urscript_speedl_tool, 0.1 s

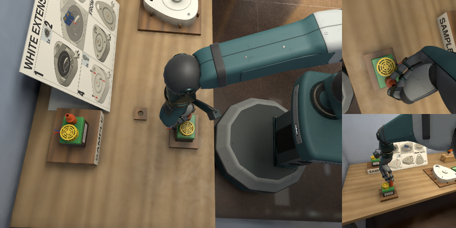R 92 647 215, 53 80 29, -70 61 -39, 9, tips 15 33 124, 25 63 126, 6 52 124. Camera 769, 7 95 31, 100 -7 0

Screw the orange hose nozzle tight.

speedl(in_tool([-0.006, 0.006, -0.003, 0.00, 1.30, 1.72]), a=5)
rq_move(255)
set_thumb([-0.011, -0.041, 0.020])
set_index([0.008, 0.022, 0.001])
set_middle([0.000, 0.020, 0.010])
